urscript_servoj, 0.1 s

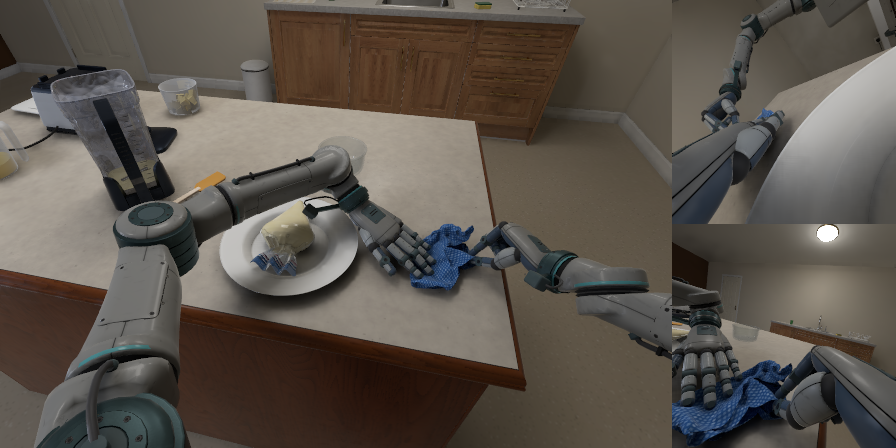R joints 110 22 52 85 -140 10 96, 624 101 940, 0 62 -79, 78 49 38, 0, tips 13 40 123, 18 50 119, 7 33 71, -8 29 64, -17 31 57. L joints 81 59 92 72 -13 -94 -63, 549 248 876, -1 -24 -97, 8 97 -24, 27, tips 56 -104 74, 27 -141 91, 4 -149 97, -18 -142 92, -39 -121 81. Torso joints 757. Camera 117 49 1419, 59 44 -68, 59 -81 0
servoj([1.9116, 0.3916, 0.9053, 1.4757, -2.4428, 0.1784, 1.6767]) # right
rq_move(255) # right
set_thumb([0.013, 0.040, 0.123]) # right
set_index([0.018, 0.050, 0.119]) # right
set_middle([0.007, 0.033, 0.071]) # right
set_ring([-0.008, 0.029, 0.064]) # right
set_little([-0.017, 0.031, 0.057]) # right
servoj([1.4071, 1.0267, 1.6012, 1.2480, -0.2246, -1.6406, -1.0958]) # left
rq_move(182) # left
set_thumb([0.056, -0.104, 0.074]) # left
set_index([0.027, -0.141, 0.091]) # left
set_middle([0.004, -0.149, 0.097]) # left
set_ring([-0.018, -0.142, 0.092]) # left
set_little([-0.039, -0.121, 0.081]) # left
set_torso([0.757])

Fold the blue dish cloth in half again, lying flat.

servoj([1.8501, 0.4182, 0.9491, 1.4467, -2.4519, 0.2521, 1.5262]) # right
set_thumb([0.017, 0.059, 0.115]) # right
set_index([0.020, 0.038, 0.114]) # right
set_middle([0.007, 0.033, 0.070]) # right
set_ring([-0.008, 0.029, 0.063]) # right
set_little([-0.016, 0.031, 0.058]) # right
servoj([1.4060, 1.0266, 1.6008, 1.2477, -0.2257, -1.6396, -1.0972]) # left
set_ring([-0.018, -0.143, 0.092]) # left
set_little([-0.040, -0.120, 0.081]) # left
